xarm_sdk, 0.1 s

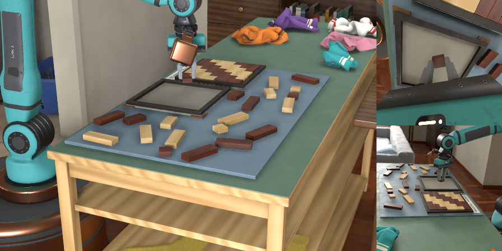R 623 -41 73, 1 1 -100, 96 27 1, 29. Camera 938 -1744 612, -17 91 -38, 98 18 -1
arm.set_servo_cartesian([622.8, -41.4, 72.9, 179.6, -0.3, 105.6])
arm.set_gripper_position(221)

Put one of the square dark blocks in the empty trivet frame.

arm.set_servo_cartesian([567.0, -92.7, 72.3, 180.1, 0.2, 93.7])
arm.set_gripper_position(0)
